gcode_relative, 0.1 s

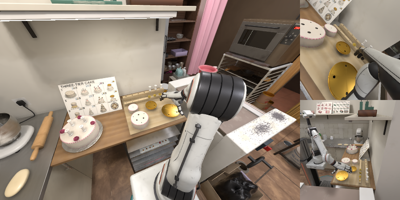R 518 -250 981, 0 0 -100, 94 34 0, 136, tips 21 -48 152, 30 179 153, 6 180 155, -18 181 149, -41 169 128. Base. Camera 19 126 1599, 70 -26 -66, -35 -94 0

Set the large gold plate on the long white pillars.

G91 G1 X0.3 Y1.3 Z-10.9
M100 (thumb) 0.0 3.4 1.4
M100 (index) 0.1 -4.1 3.3
M100 (middle) 0.0 -5.4 4.0
M100 (ring) 0.0 -4.6 4.7
M100 (little) -0.5 0.7 -1.2
